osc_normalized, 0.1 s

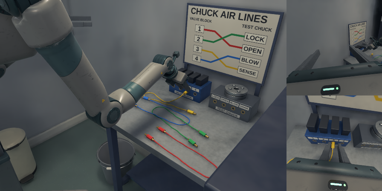R 742 -237 78, 69 -3 -73, -5 -100 -1, 30. L 589 321 365, 84 -54 -7, -54 -84 -2, 128. Base. Camera -135 -795 629, 62 61 -50, 69 -72 -2

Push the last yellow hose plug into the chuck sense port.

[-0.023, -0.019, 0.012, 0.009, 0.009, -0.113, 0.54, 0.000, 0.000, 0.000, 0.000, 0.000, 0.000, -1.00, 0.000, 0.000, 0.000]
